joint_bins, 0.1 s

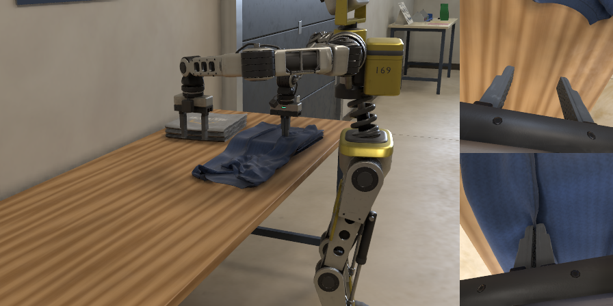R joints 74 70 -109 133 -119 70 -8, 272 -252 875, 0 0 -100, 98 -22 0, 2. L joints 93 48 -100 90 -88 83 -62, 491 256 993, 0 0 -100, -97 23 0, 60. Torso joints 477. Base. Camera 3 1942 1457, 21 -93 -29, -98 -22 -1

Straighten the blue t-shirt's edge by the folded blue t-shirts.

127 127 128 125 128 127 127 2 128 128 128 128 128 128 128 139 128 128 128 128
